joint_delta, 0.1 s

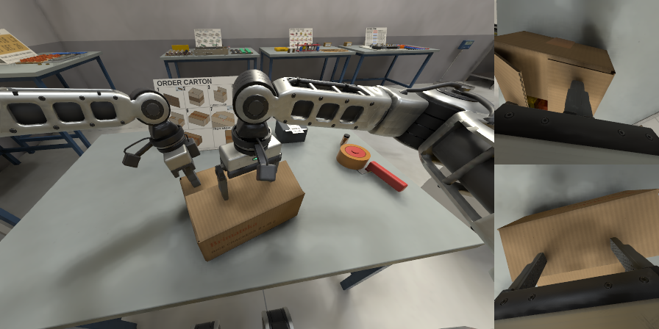R joints 90 27 -82 112 90 -96 66, 377 -51 156, 6 2 -100, -33 94 0, 110. L joints 103 34 -107 99 109 -70 -12, 436 84 123, -6 -21 -98, 95 28 -12, 0. Torso joints 332. Base. Head -8 42. Camera 122 -12 452, 74 -10 -67, -14 -99 0

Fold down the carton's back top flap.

R470480477444483513466500 L492498496497502501498500 B500500500
